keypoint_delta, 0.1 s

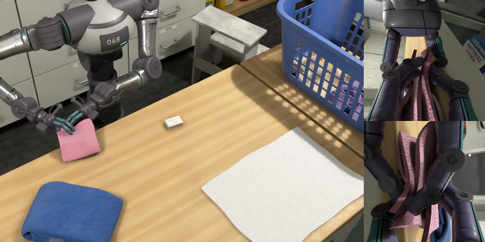R -286 1046 971, 89 19 -41, 13 -98 -16, 10, tips 0 -13 96, 8 8 95, -8 8 96. L -300 1050 996, -61 18 -77, -2 97 24, 2, tips 0 7 97, 8 -5 98, -8 -9 98. Camera 1076, 4 71 70, 100 -5 0

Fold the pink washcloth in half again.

R498505501501490499499510502t500517492i500492497m500490496 L499507500497498501497507503t500482490i500515492m500519491
